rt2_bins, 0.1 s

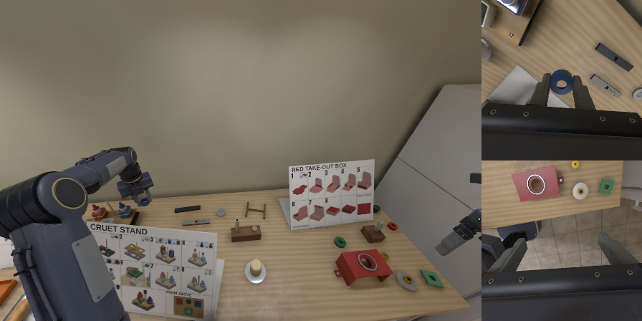R 253 -535 339, 0 0 -100, 0 -100 0, 110. L 543 397 179, 0 -1 -100, 57 -82 0, 32. Base. Camera 60 -1 743, 80 -1 -60, -1 -100 0

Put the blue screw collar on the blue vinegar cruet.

0 128 128 128 128 128 128 0 132 147 128 128 128 128 255 128 128 128
